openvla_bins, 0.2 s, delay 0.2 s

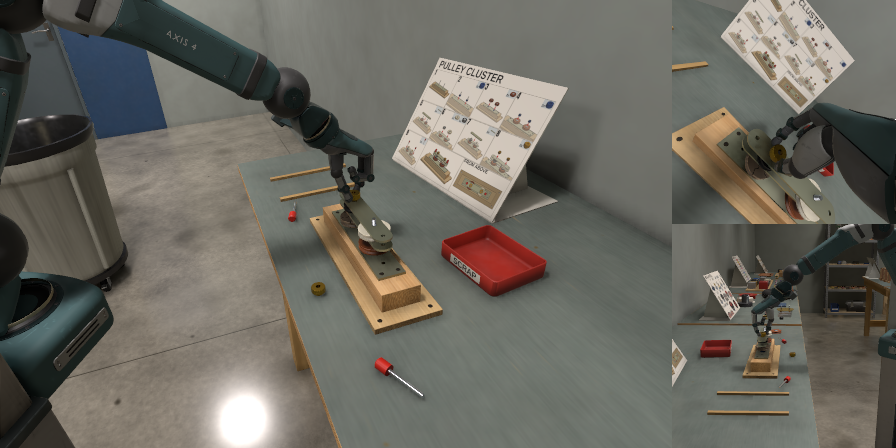R 32 -62 832, 7 86 51, 90 -27 34, 4, tips 4 33 124, 26 60 125, 7 44 70. Base. Camera 505, -7 -86 -51

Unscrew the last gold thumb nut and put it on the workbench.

128 128 128 128 128 128 14 124 121 129 132 134 129 128 128 128 128 128 128
